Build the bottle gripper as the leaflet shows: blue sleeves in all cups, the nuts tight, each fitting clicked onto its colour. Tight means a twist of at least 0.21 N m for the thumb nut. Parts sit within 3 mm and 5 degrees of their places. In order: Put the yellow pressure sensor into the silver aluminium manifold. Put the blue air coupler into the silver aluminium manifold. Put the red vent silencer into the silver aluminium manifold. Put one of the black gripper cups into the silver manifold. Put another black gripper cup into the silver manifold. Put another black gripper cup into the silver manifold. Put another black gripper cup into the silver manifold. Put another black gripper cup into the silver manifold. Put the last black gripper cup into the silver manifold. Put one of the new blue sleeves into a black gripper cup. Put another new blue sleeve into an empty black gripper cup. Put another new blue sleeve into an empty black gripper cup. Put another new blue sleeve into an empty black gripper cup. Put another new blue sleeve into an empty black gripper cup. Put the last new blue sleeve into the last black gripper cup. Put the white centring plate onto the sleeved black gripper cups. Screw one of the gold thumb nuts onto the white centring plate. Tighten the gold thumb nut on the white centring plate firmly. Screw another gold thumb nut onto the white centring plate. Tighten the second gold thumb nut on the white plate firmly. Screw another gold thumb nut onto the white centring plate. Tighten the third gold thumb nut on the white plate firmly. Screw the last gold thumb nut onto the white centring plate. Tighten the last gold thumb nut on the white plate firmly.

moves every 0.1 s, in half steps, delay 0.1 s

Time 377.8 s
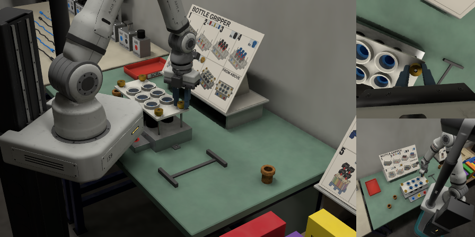C530 R504695609500600500576500435029e473553581

R498500500500626500500
R498500500500626500500
R498500500500626500500
R498500500500626500500
R498500500500626500500
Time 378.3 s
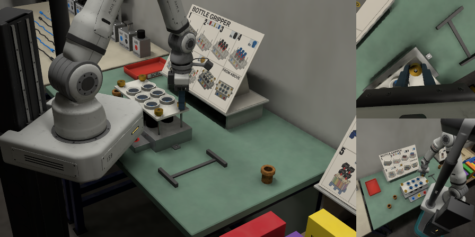C530 R504695609500600500477500403029e473553581

R498500500500628500500
R498500500500628500500
R498500500500626500500
R498500502500626500500
R498500502500626500500
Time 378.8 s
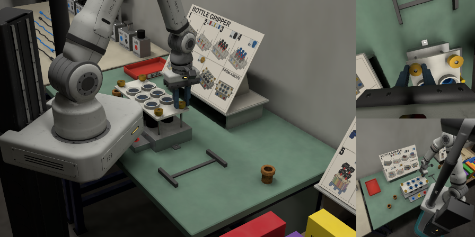C530 R504695609500600500402500478029e473553581

R498500502500626500500
R498500502500600500500
R498500502500554500500
hold
hold
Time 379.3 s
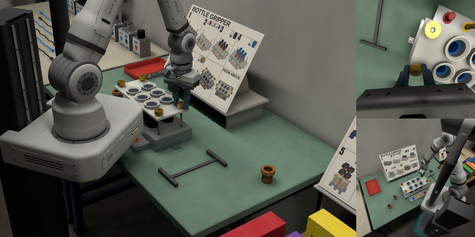C530 R504695609500600500416500554029e473553581

hold
R498500502500498500515
R498500502500498500509
hold
hold
hold
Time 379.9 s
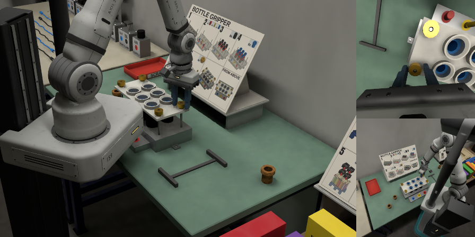C530 R503695609500600500416500554038e473553581

hold
R500500500500476500500
R500500500500432500500
R500498498500398500500
R500498498500386500500
R500500500500384500500
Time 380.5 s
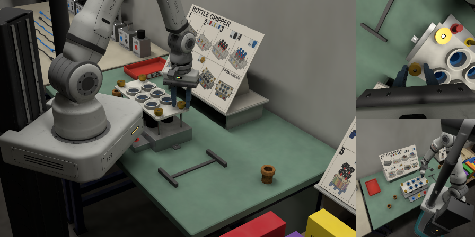C530 R503695609500600500400500507038e472552581

R500500500500384502500
R500500500500384502500
R502500500500384500500
R500500500500384500500
R500500500500384500500
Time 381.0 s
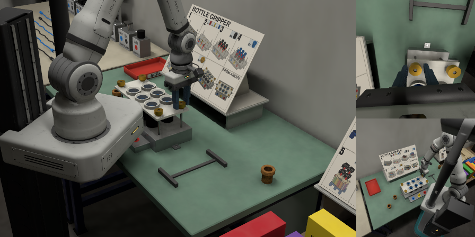C530 R504695609500600500442500419038e473553581

R500500500500384500500
R500500500500384500500
R500500500500384500500
R500500500500384500500
R500498500500384500500
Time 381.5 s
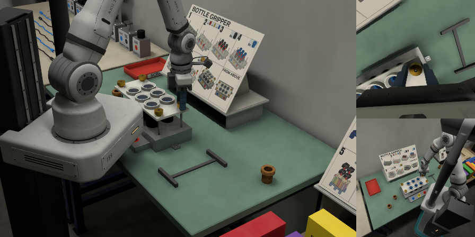C530 R503695609500600500539500408038e473553581

R500498500500384500500
R500500500500384500500
R500500500500384500500
R500500500500408500463
R500500500500452500500
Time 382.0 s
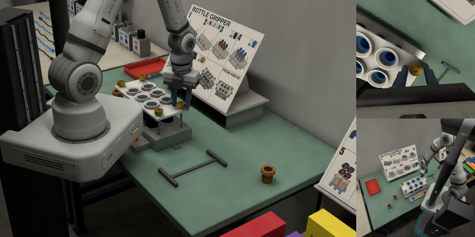C530 R503695609500600500599500484038e473553581

R500500500500486500500
hold
hold
hold
R498500500500522500500
R498500500500564500500
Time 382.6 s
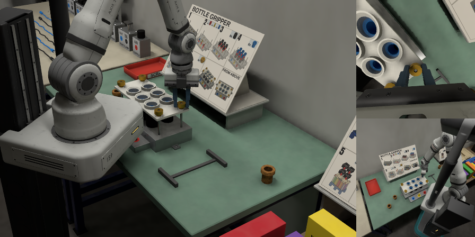C530 R504695609500600500600500495029e473553581

R498500500500596500500
R498500500500608500500
R498500500500608500500
R498500500500608500500
R498500500500610500500
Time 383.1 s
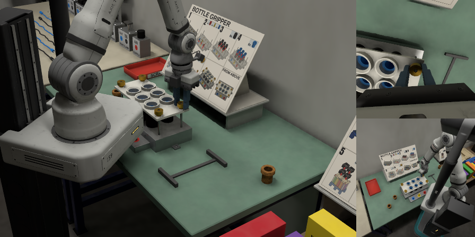C530 R504695609500600500564500423029e473553581

R498500500500610500500
R498500500500610500500
R498500500500608500500
R498500500500610500500
R498500500500610500500
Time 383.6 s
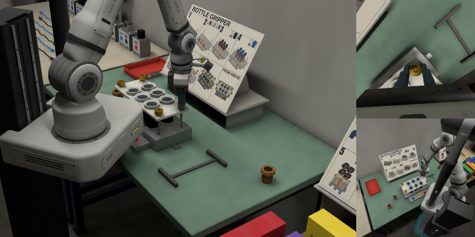C530 R504695609500600500475500403029e473553581

R498500500500586500500
R498500500500546500500
hold
hold
hold
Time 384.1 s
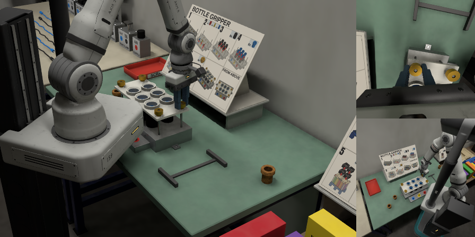C530 R504695609500600500434500425029e473553581

R498500500500538500500
R498500500500568500500
R498500500500558500500
hold
hold
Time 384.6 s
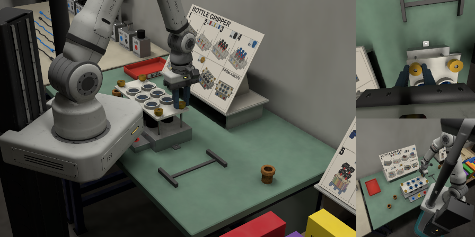C530 R503695609500600500414500450029e473553581

hold
R500500498500502500515
hold
hold
hold
hold
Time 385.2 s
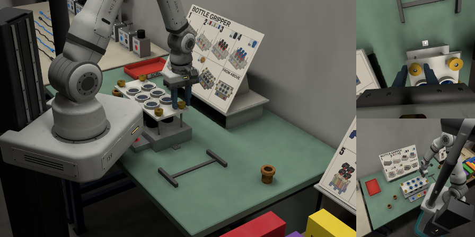C530 R503695609500600500413500451044e473553581

hold
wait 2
R500476500
R497454505
R480444529500488500500
R460454558500474502506
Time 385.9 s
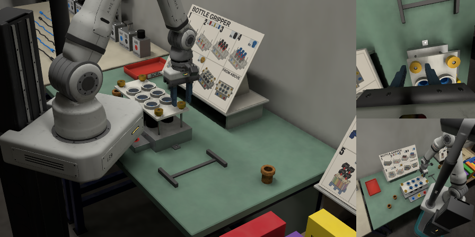C530 R503689609500600500413500450044e467549578

R447470582500466502500
R442486587500466500500
R440494589500466500500
R440498589500466500500
R441500591500466502500
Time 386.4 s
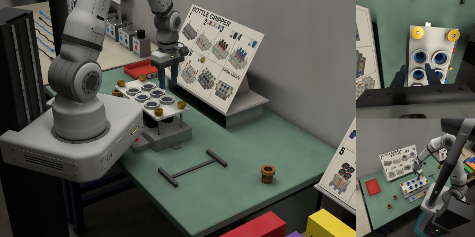C530 R489683630501600500431500428049e458549586

R438502590500466502500
R439502592502466502500
R440504589502468500500
R444510587502468500500
R448516577500470502500
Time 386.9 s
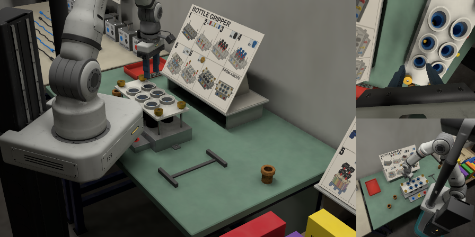C530 R474684653501600500455500411050e452555598

R463522556500476502500
R480522531500486502500
R492514510502494500500
R498506502
hold
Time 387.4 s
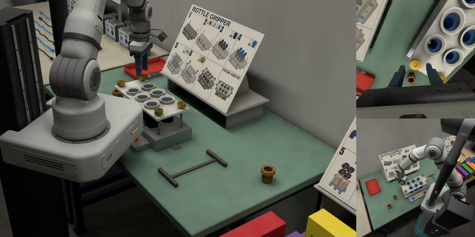C530 R467689663500600500469500405050e450559605

hold
hold
R502510500
R504522499
R504530499
R502528500498500500460
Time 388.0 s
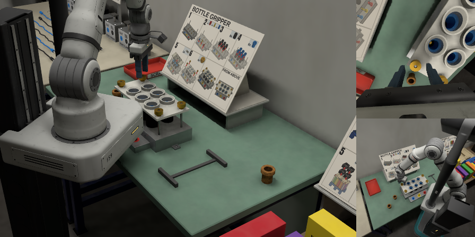C530 R468692663500600500468500405050e451561607

R500518498500500500460
R498506500500500500460
hold
hold
R500500500500500500460
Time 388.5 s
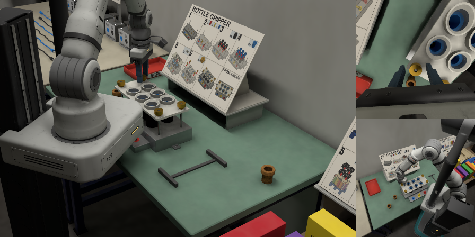C530 R468695663500600500468500405043e451562608

R502500498500500500462
hold
R502500500500504500500
R502500500500524500500
R500500500500544500500
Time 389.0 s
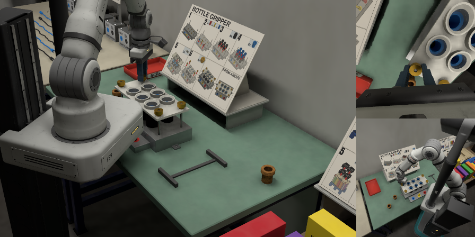C530 R468695663500600500467500406029e451562608

R500500500500538500500
hold
R500500500500506500500
hold
hold
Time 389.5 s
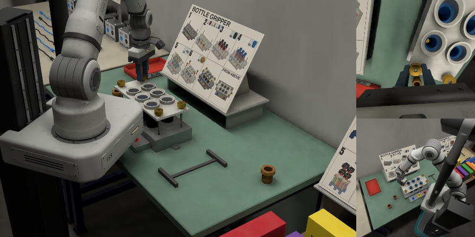C530 R468695663500600500450500414029e451562608

R500500500500522500500
R500500500500538500500
R500500500500532500500
hold
hold
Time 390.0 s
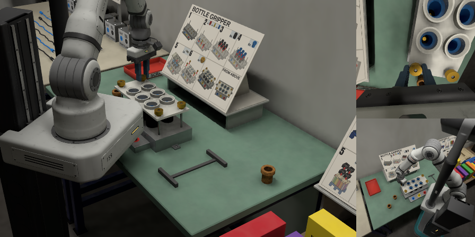C530 R468695663500600500435500424029e451562608

hold
R502500500500502500515
hold
hold
hold
hold
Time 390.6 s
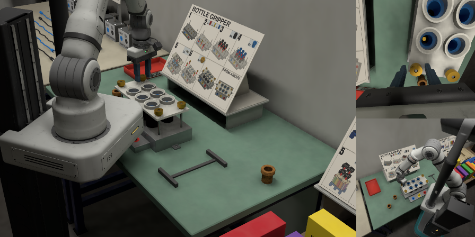C530 R468695663500600500435500424044e451562608

hold
R500476500
R495452497500494500500
R478442486502466500500
R459452474500436500500
R443470464500420500500
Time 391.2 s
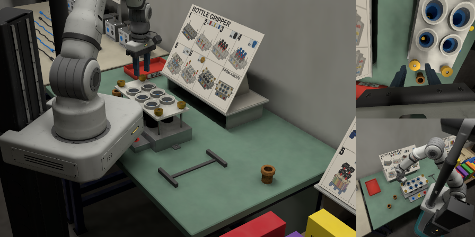C530 R465686661500600500447500415044e448556601

R435490459500418500506
R435508457500418500500
R442518462498422500500
R459524474498440500500
R478524486500462500500
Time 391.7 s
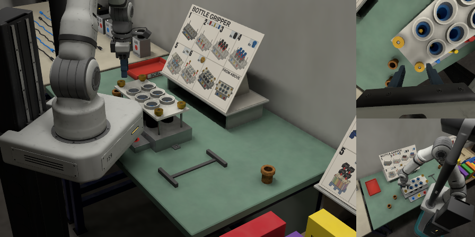C530 R450686651500600500514500401050e440552597

R495516495500482502500
R500506498
hold
R500498500500500500500
hold
R502506500
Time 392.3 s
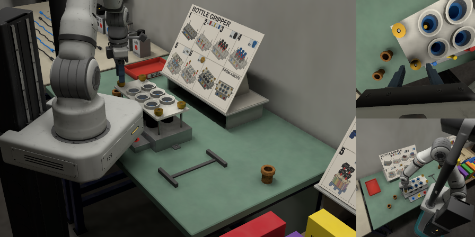C530 R448689650500600500526500403050e440553598

R502518500
R502526500
R502528500
R500522500500500500460
R500512500500500500460
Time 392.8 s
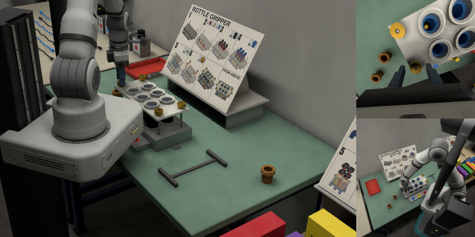C530 R449694650500600500526500403050e441556602

R500502500500500500460
hold
R500500500500500500460
hold
hold
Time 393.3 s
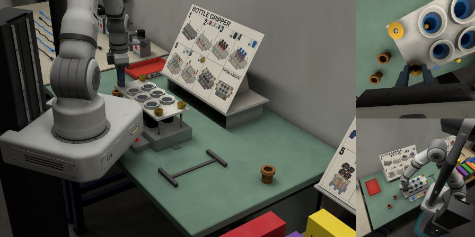C530 R449694650500600500526500403029e441556603

hold
R500500500500514500500
R500500500500538500500
R500500500500544500500
R500500500500528500500
